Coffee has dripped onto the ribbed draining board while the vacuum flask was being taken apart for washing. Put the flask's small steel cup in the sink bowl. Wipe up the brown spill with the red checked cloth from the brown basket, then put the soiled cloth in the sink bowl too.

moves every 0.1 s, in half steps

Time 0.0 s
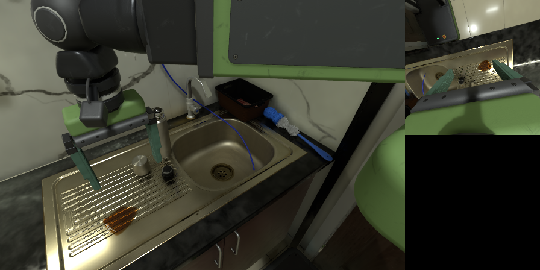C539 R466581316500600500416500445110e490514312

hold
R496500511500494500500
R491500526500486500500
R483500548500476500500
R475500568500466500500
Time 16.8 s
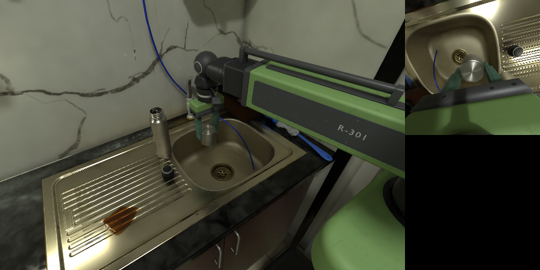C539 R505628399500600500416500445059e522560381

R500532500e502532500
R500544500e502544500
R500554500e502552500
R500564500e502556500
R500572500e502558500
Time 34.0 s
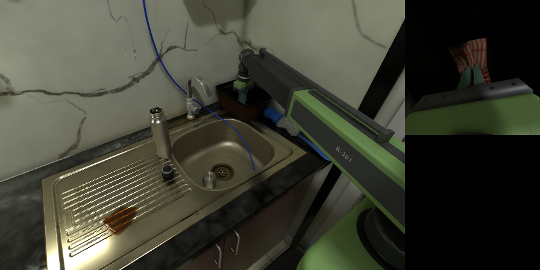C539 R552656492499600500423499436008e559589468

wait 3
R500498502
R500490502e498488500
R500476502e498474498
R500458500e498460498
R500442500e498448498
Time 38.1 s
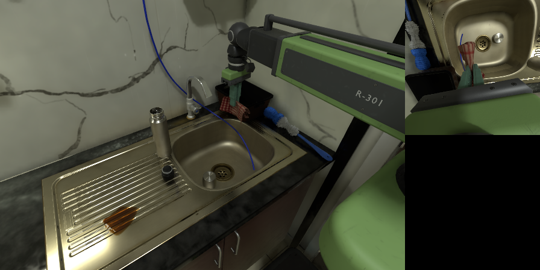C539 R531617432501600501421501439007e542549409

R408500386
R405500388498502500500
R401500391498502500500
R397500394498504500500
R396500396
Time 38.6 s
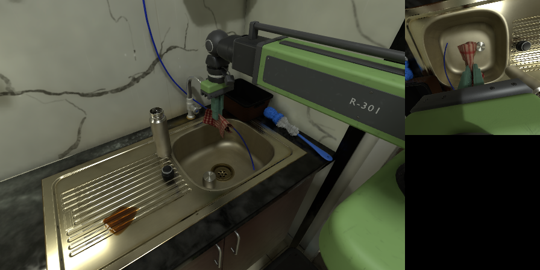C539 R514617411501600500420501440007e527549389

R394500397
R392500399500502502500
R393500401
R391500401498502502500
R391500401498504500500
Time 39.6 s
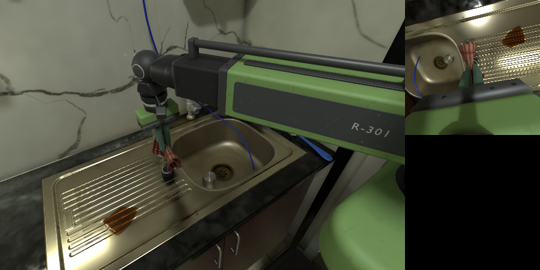C539 R469617368501600500418501443007e490549356

R397500394
R401500391
R405500392
R420500406498502502500
R438500425
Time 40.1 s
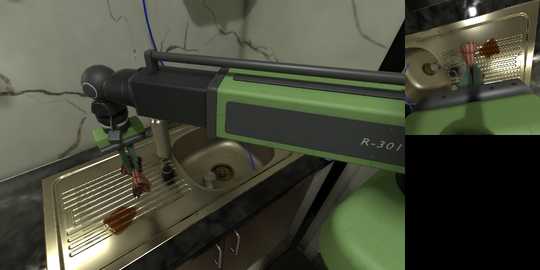C539 R449617346501600500417501444007e473549338

R462500452
R481500475
R492500491500500500500
hold
hold
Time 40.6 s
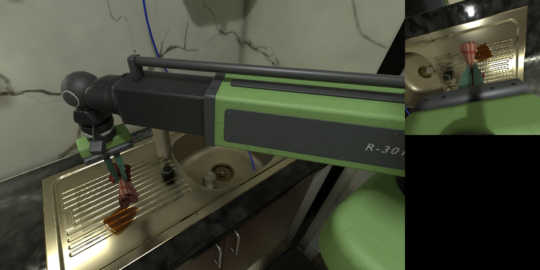C539 R445617340500600500417500445007e468549333

hold
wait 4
R500506500e500506500
R500518500e500518500
R500534500e500534500
R500550500e500546500
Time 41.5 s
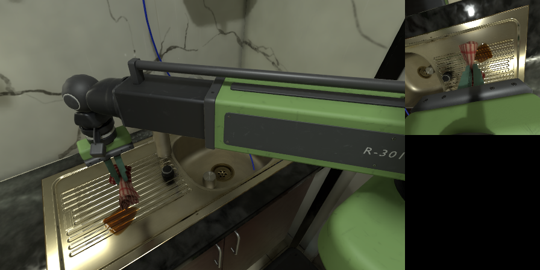C539 R445619340500600500417500445007e468552333

R500564500e500556500
R500570500e500558500
R500572500e500560500
R500574500e500560500
R500572500e500560500
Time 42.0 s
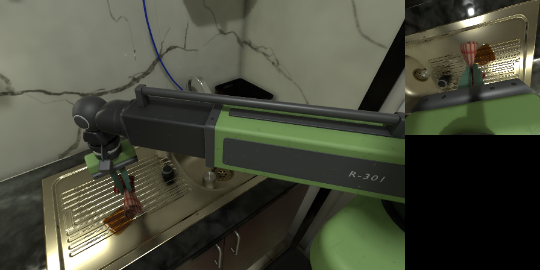C539 R445631340500600500417500445007e468564333

R500572500e500560500
R500574500e500560500
R500572500e500560500
R500574500e500560500
R500574500e500560500
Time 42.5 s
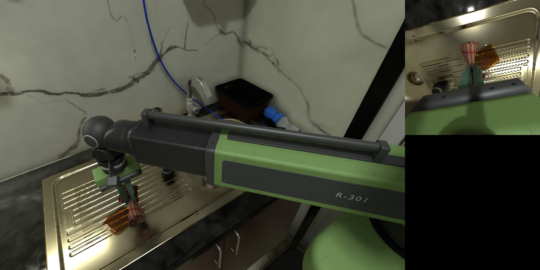C539 R445643340500600500417500445007e468576333

R500570500e500560500
R500564500e500560500
R500550500e500550500
hold
hold
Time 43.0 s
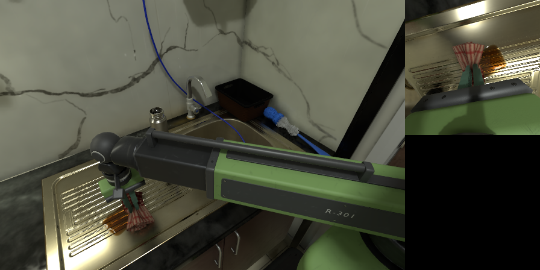C539 R445654340500600500417500445007e468587333

hold
hold
hold
hold
hold
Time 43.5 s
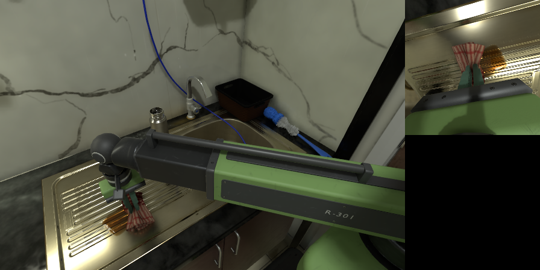C539 R445654340500600500417500445007e468587333

R500502500
R500504500
R500506500
R500508500
R500510500
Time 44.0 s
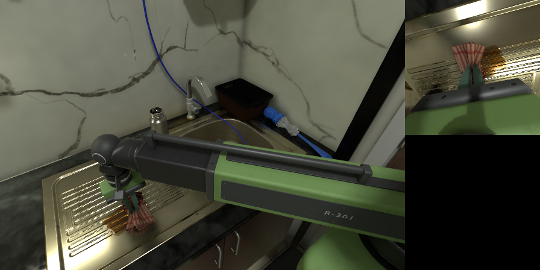C539 R445655340500600500417500445007e468588333

R500510500
R500510500
R500510500
hold
hold
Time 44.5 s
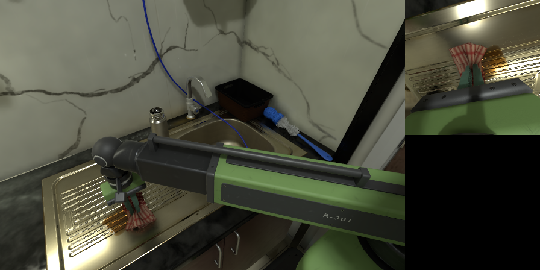C539 R445657340500600500417501445007e468590333

hold
R498502500
hold
hold
R502502481
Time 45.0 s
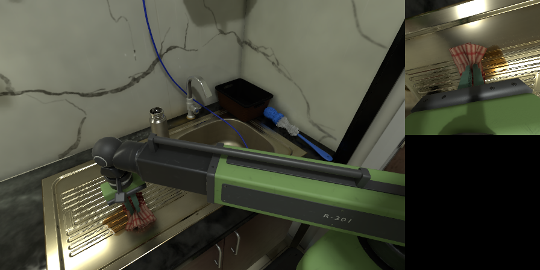C539 R445657340500600500417501445007e468590333

R502502459498500500500
R486502429
R463502416
R430502422
R405502443
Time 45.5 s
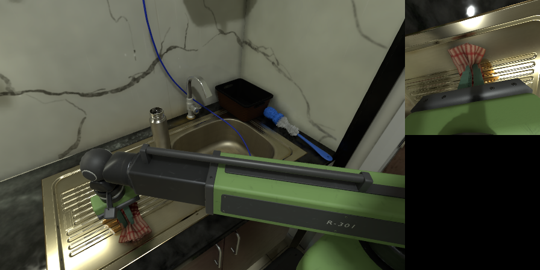C539 R441657328501600501417501445007e464590323

R395502484
R401502526
R436502568
R478502594
R527502597
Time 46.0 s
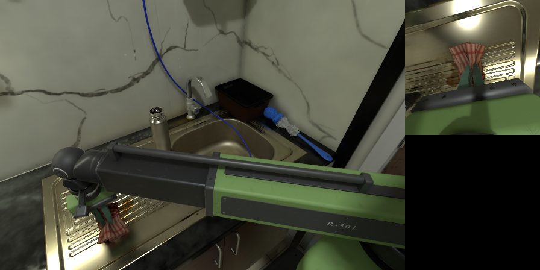C539 R426657333501600499417500445007e449591328

R566502585
R594502551
R604502512
R589502464
R557502426
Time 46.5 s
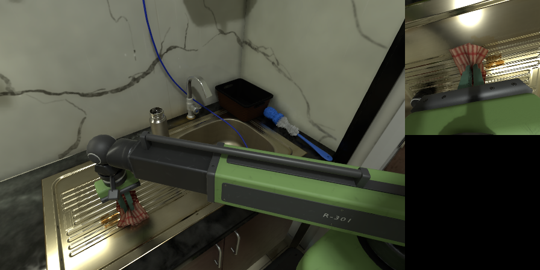C539 R441657341499600500417499445007e465591334

R508502407
R463502405
R422502428
R398502457
R397502504
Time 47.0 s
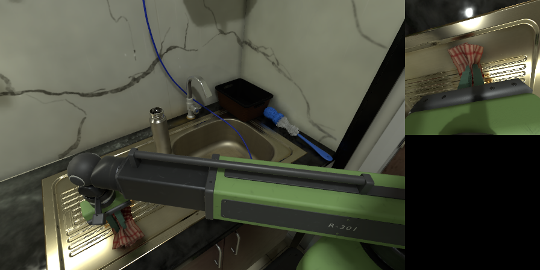C539 R435657326501600500417501445007e459591321

R413502546
R455502580
R499502598
R547502593
R581502572
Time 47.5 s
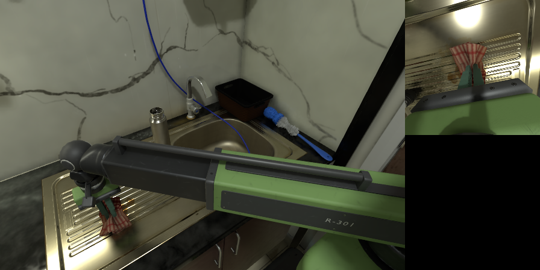C539 R427657336500600499417500445007e452591333

R600502531
R602502490
R575502446
R536502415
R485502405
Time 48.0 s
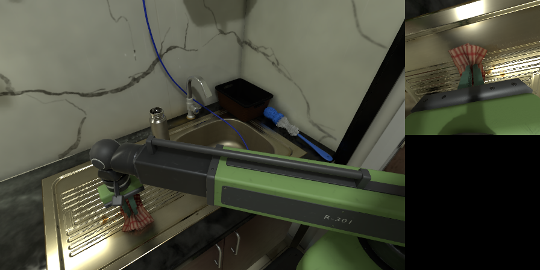C539 R443657338499600500417500445007e468591330

R442502412
R409502443
R393502476
R405502525
R429502565
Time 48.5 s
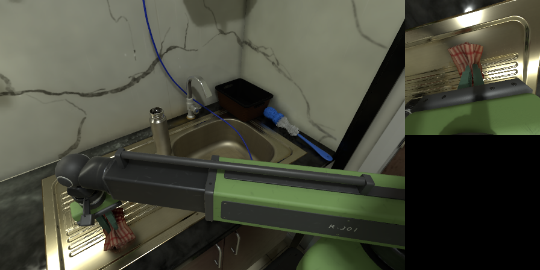C539 R429657326501600500417501445007e453591322

R475502591
R521502598
R565502583
R593502557
R602502510
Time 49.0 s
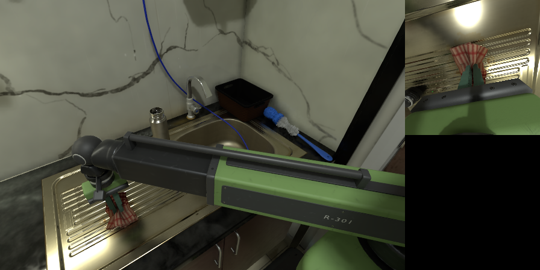C539 R431657341499600499417499445007e457591336

R594502469
R557502430
R512502408
R463502407
R425502421
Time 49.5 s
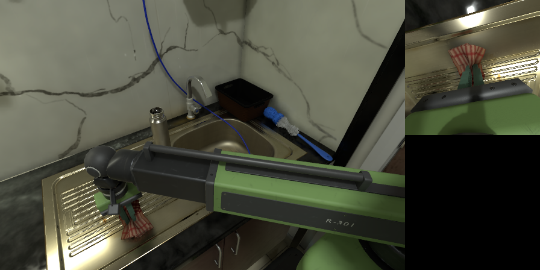C539 R442657331500600501417501445007e466591325

R400502459
R394502499
R415502543
R448502580
R499502596
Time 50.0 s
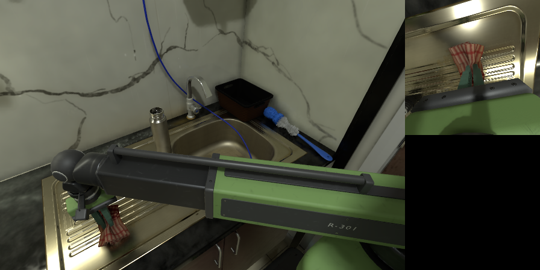C539 R426657330501600499417500445007e449591326

R542502598
R578502586
R600502572
R612502553
R615502536
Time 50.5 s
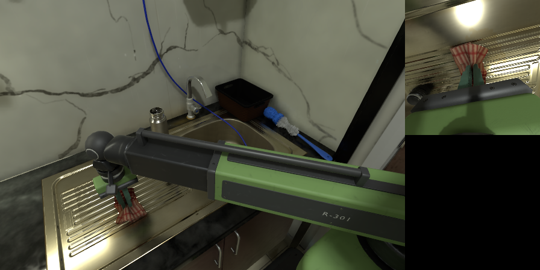C539 R439657346499600499417499445007e463591339

R603502514
R581502496
R553502491
hold
hold
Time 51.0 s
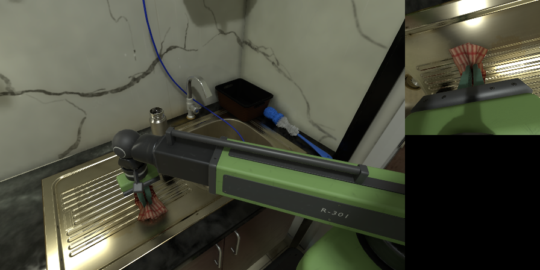C539 R453657347499600500417499445007e477591339

hold
hold
hold
R504500499
R504492499e502492500
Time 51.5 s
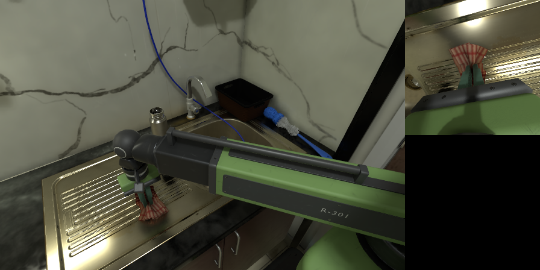C539 R454657347499600500417500445007e478590339

R504478499e502476500
R502458500e502460500
R500438500e500448500
R500428500e500440500
R500426500e502440500
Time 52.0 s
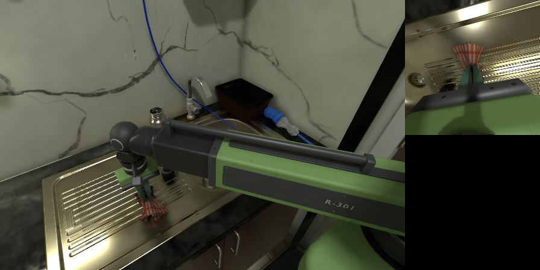C539 R454650347500600500417500445007e478583339

R500426500e502440500
R500426500e502440500
R500434500e502440500
R500446500e502448500
hold
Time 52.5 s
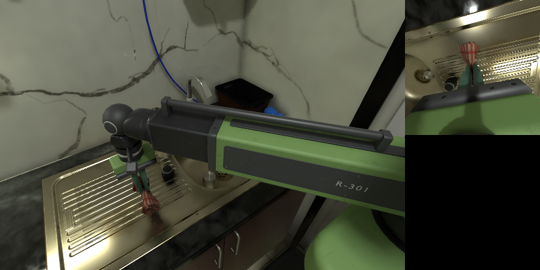C539 R454638347500600500417500445007e478570339

hold
hold
hold
hold
hold
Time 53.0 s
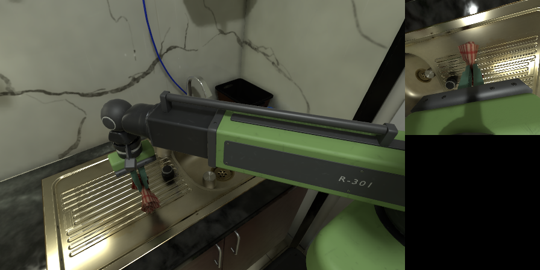C539 R454636347500600500417500445007e478569339

hold
hold
hold
hold
hold
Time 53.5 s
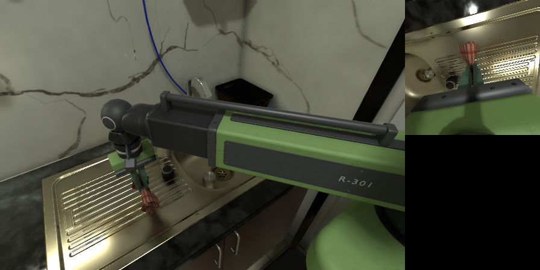C539 R454636347500600500417500445007e478569339

R518500517
R540500537
R567500562500502502500
R587500581
R599500590
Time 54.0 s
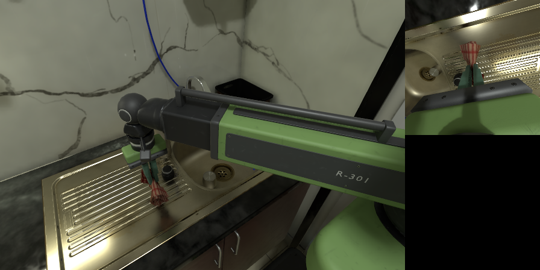C539 R463636355499600499416499445007e486569345

R605500596
R607500597502500498500
R607500597
R607500597
R607500597
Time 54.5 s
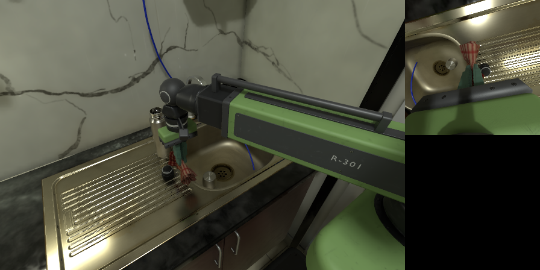C539 R482636372499600499416499445007e505569361

R607500599
R607500599
R607500599
R607500597
R607500597
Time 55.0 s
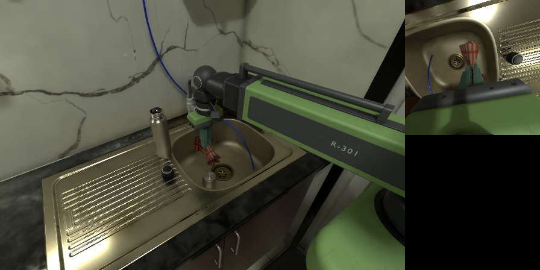C539 R506636394499600499416499445007e524569377

R607500597
R607500599
R603500596
R590500582
R570500566
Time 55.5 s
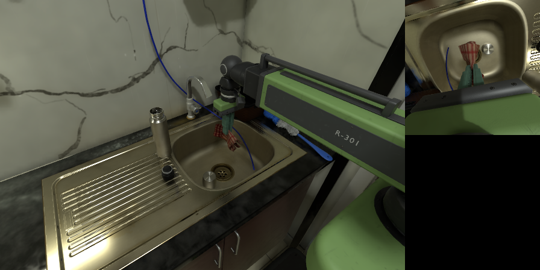C539 R526636414499600499416499445007e540569393

R545500540
R523500522
hold
hold
hold
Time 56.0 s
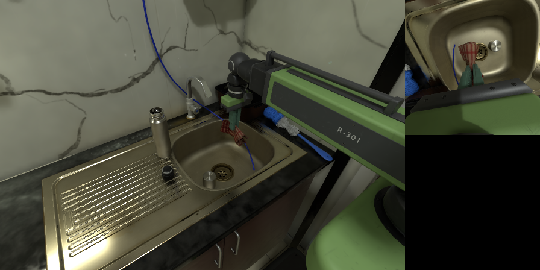C539 R532636419500600500416500445007e545569397

hold
hold
hold
R500502500
R500510500e500510498
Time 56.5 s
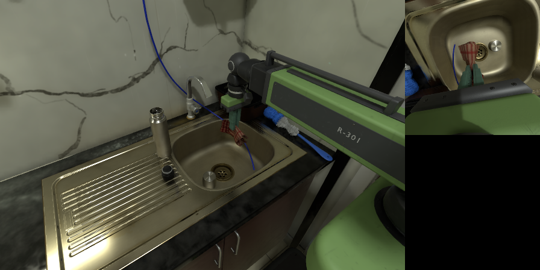C539 R532636419500600500416500446007e544569397

R500522500e500522498
R500534500e500534498
R500546500e500544498
R500558500e500552498
R500568500e500558498
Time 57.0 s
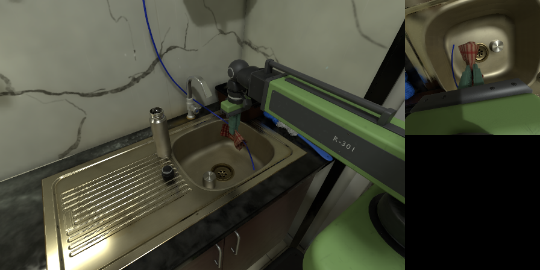C539 R532643419500600500416500446007e545575397

R500574500e500560500
R500574500e500560500
R500572500e500560500
R500572500e500560500
R500574500e500560500
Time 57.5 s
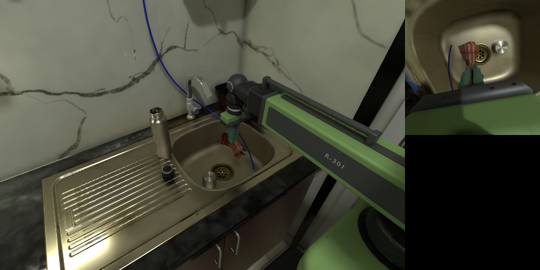C539 R532654419500600500416500445007e545588397

R500574500e500560500
R500574500e500560500
R498574500e500560500
R498572500e500560500
R500572500e500560500
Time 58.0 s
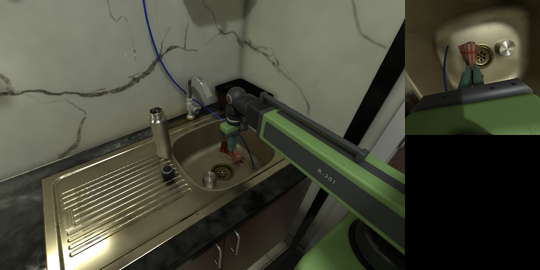C539 R532666419500600500416500446007e544600397

R500572500e502560500
R500574500e502560500
R500572500e500560500
R500574500e500560500
R500572500e500560500
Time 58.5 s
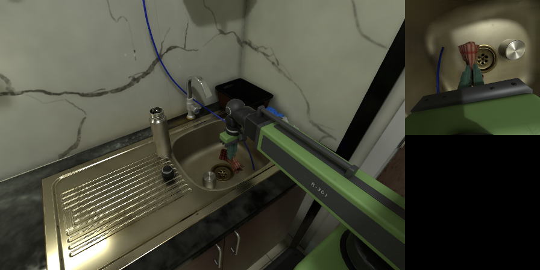C539 R532680419500600500416500446007e544613397

R500572500e500560500
R500568500e500560500
R500562500e500560500
R500550500e500552500
R500536500e500536500
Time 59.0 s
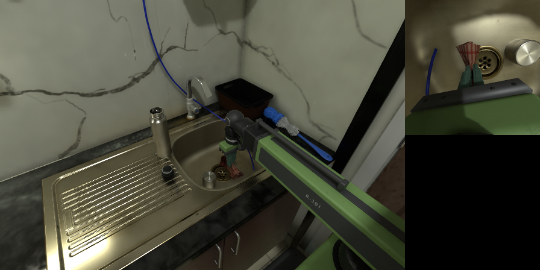C539 R532692419500600500416500446007e544625397

hold
hold
hold
hold
R500500500500500500540
